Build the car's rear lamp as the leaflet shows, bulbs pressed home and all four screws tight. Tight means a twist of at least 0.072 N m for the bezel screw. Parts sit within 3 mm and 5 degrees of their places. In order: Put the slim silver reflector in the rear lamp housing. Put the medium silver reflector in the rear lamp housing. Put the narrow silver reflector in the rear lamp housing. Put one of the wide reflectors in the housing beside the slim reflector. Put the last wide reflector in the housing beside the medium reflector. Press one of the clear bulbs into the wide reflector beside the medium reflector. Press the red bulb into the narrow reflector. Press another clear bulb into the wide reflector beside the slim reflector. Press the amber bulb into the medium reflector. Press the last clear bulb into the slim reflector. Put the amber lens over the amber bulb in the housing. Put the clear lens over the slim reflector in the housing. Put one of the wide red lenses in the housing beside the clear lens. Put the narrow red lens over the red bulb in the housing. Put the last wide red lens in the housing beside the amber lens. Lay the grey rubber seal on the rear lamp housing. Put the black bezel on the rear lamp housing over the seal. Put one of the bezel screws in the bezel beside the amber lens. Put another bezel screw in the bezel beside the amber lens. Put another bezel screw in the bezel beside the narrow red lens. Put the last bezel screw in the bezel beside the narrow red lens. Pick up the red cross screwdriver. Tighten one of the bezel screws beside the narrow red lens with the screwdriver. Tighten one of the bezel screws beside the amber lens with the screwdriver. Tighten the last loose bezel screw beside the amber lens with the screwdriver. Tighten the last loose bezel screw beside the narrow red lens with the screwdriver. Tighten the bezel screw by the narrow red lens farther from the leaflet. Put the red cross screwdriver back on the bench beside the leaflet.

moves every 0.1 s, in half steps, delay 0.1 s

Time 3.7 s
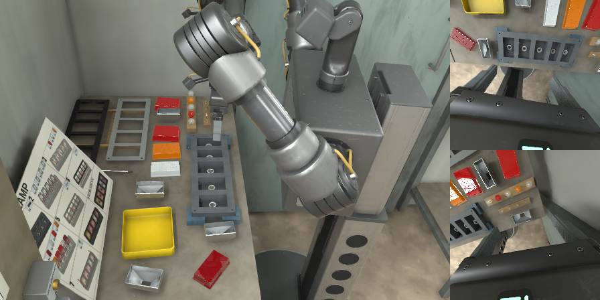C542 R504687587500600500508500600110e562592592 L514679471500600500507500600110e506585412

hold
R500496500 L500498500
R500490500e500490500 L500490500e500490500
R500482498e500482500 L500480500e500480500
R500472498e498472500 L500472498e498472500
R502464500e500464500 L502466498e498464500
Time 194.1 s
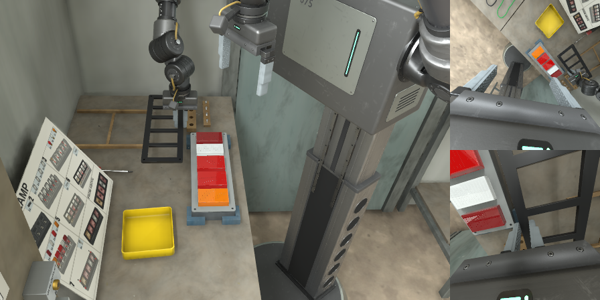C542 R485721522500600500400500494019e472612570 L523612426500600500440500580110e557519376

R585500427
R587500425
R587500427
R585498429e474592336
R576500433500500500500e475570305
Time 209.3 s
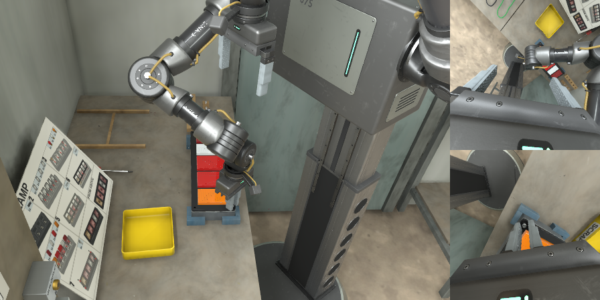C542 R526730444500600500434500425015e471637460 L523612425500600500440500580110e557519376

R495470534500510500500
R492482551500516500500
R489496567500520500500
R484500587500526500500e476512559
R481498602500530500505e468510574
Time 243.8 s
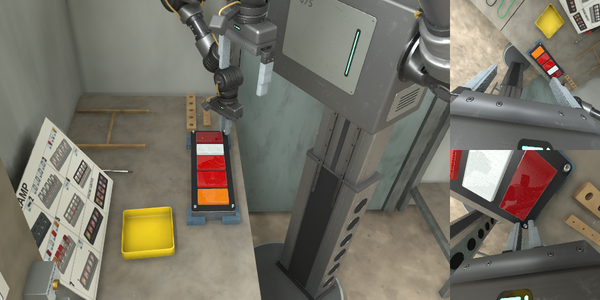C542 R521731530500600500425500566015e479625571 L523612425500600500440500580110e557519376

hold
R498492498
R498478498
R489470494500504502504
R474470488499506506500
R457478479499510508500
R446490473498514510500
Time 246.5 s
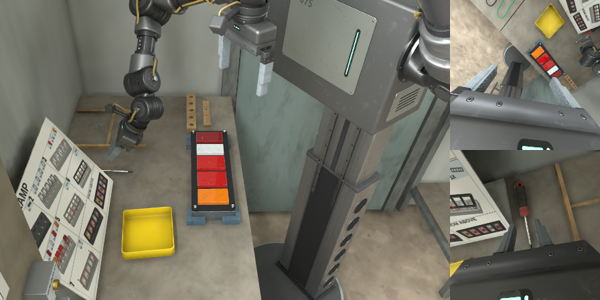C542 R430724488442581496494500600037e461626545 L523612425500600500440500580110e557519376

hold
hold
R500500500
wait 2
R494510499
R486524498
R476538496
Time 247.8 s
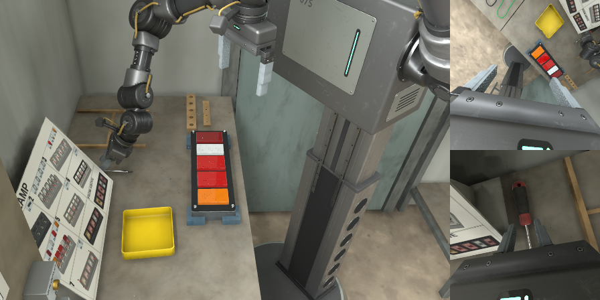C542 R420738487442581497494500600037e461634537 L523612425500600500440500580110e557519376

R490516500e502510490
R496510499e501506492
hold
hold
hold
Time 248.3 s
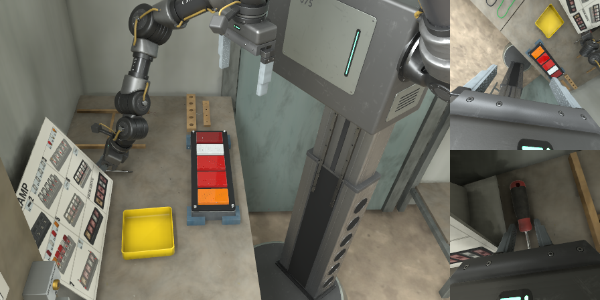C542 R417742487442581496494500600037e461636534 L523612425500600500440500580110e557519376

R500500500498500500477
hold
hold
hold
hold
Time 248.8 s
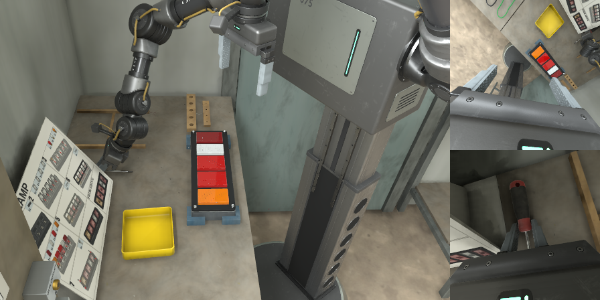C542 R417742487442581496494501600027e461636534 L523612425500600500440500580110e557519376

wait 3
R504486501
R508470501
R516454501
R528448501
R542446503
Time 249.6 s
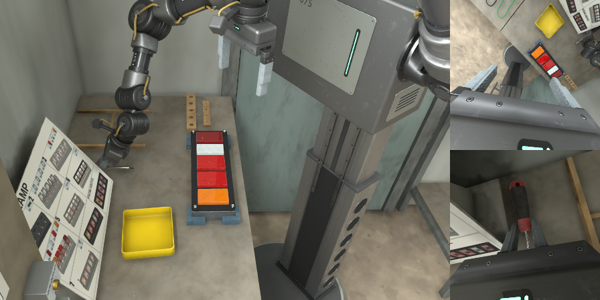C542 R419737487442581496494501600027e461633538 L522612425500600500440500580110e557519376

R558450503e499474528
R570450503
R581446499500496500500
R589448486498490498500
R588452470496484497500
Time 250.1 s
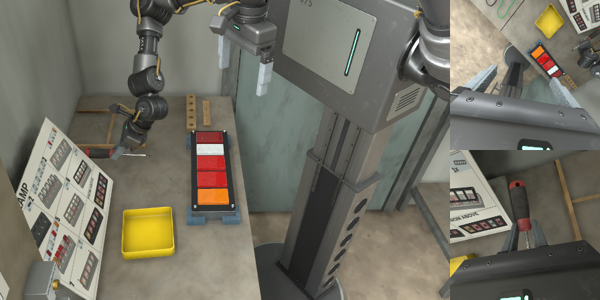C542 R435723487442581495492501600027e462626547 L523612425500600500440500580110e556519376

R580466454494478497500e496496497
R568480444492474497500e492500487
R557488434490470496500e493508481
R553492436488470496500e499516482
R551492437488470500500e501522480
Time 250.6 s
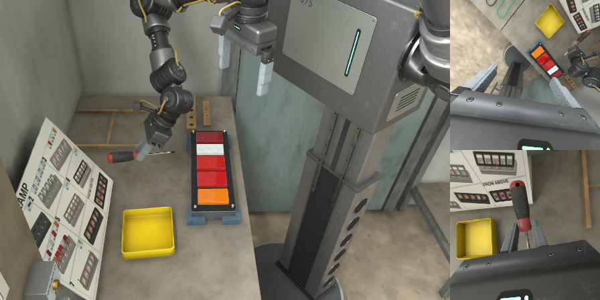C542 R455715475447582479472507596027e461626546 L523612425500600500440500580110e557519376

R552490440488470502500 L502500500
R550490441489470502500 L501508496502496500500
R552490440487470504500 L500520488506492499494
R552490440487472504500 L498532477511488498500
R553486438487472506500e513538472 L497544467515482496487
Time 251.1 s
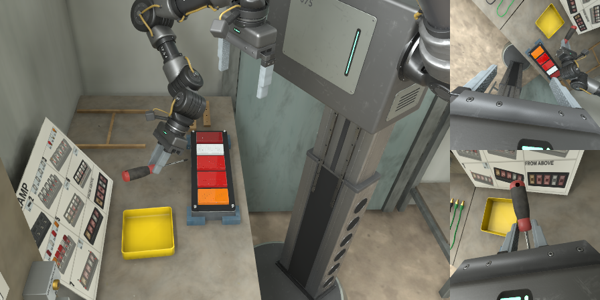C542 R469712459455578457447516583027e462633541 L523614425500600502437499578110e556521373

R551486435487472508500e511536467 L496556461519478497500
R553488436487472508500e515540468 L497566455521474495494
R552488440486474510500e517540470 L497568455521474493500
R552488440484474510500e519538469 L497566457522474491493
R552488440484474512500e520536467 L495568457522472491500
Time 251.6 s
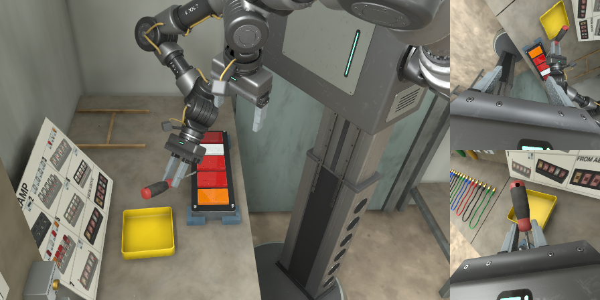C542 R483709442464569437427521565027e466644533 L521630414503598519423490562091e553537353

R550488441484476512500e520534467 L493568456522472491494
R552488442482478513500e522534465 L493570456522474489500
R552488442482478513500 L495572457522474487494
R552486442483478516500 L499570455521474485500
R550486441483480516500 L499566455521476485493
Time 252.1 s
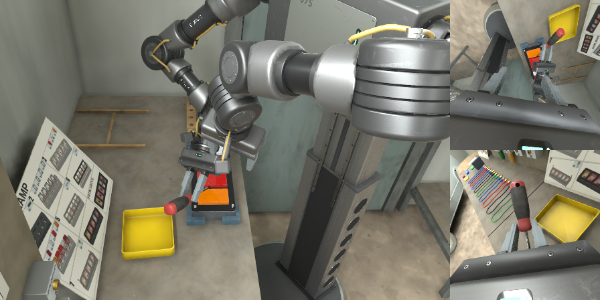C542 R498706424473553419411519542027e473655521 L520651401506591542407490536072e559564331

R550486441481480515500e521528457 L497564455521476485500
R550486441479480517500e522526453 L495566455519476485494
R550484441479482517500e526526454 L496568453519476483500
R552484444481484517500e528526454 L496566453519478481495
R545484451483486517500 L497558459517482483500
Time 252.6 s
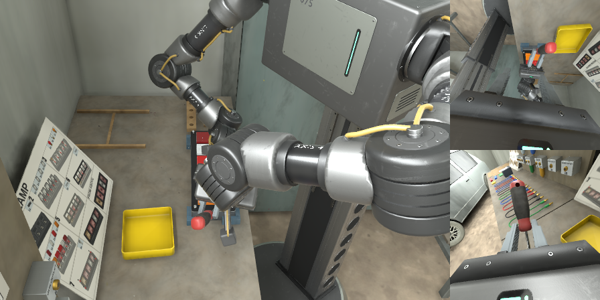C542 R510702409481536409403510524027e478661511 L518667390508581558401499515059e564580324

R539486458483488516500 L497548467514484486500
R529490470488492510500 L498536477510488489500
R519494481493496507500 L499524484507492493500
R512496490495496503500 L499514492505496497500
R507498495496498501500 L499508496502498498503
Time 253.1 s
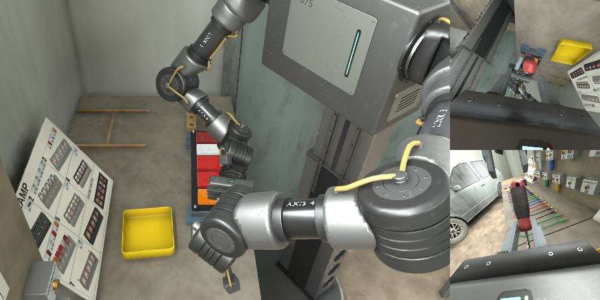C542 R519699398486522404401501515027e483665503 L518679382510572568401510503054e565592323

hold
hold
R500498500 L500500500500500500495
hold
hold
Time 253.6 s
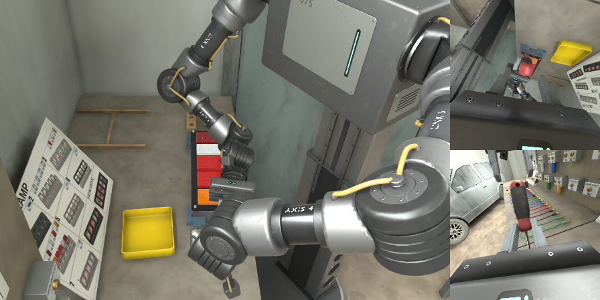C542 R520699398487520403401500514027e484666503 L517680381510571569401511502057e565593323

hold
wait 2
B499500498
B498500492
B495500482
B493500472
